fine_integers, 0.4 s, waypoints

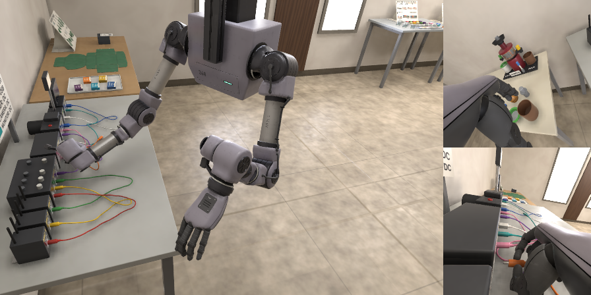R 455 -518 32, 14 -44 -89, -81 -57 15, 0, tips 14 35 108, 22 55 109, 5 45 63, -12 43 56, -28 40 50. L 521 322 263, 0 0 -100, -100 0 0, 96, tips 15 12 123, 26 -106 124, 5 -106 125, -16 -106 122, -40 -102 103. Base. Camera 906 663 897, -66 -49 -57, -63 77 6
45519,-51836,3166,24736,-12311,4613,0,1411,3523,10783,2159,5503,10930,500,4489,6256,-1182,4330,5568,-2780,4040,5044,52134,32176,26292,-22217,22209,-1,9600,1515,1203,12308,2593,-10552,12440,500,-10631,12527,-1612,-10634,12169,-3974,-10210,10314,0,0,0

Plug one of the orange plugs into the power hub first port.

46299,-52376,3397,24815,-11910,4961,0,1716,4348,10373,2158,4794,10523,500,4496,6295,-1166,4300,5610,-2755,4038,5098,52121,32166,26285,-22225,22209,3,9600,1500,1198,12309,2592,-10543,12443,500,-10620,12530,-1612,-10633,12168,-3973,-10203,10318,-7,0,0
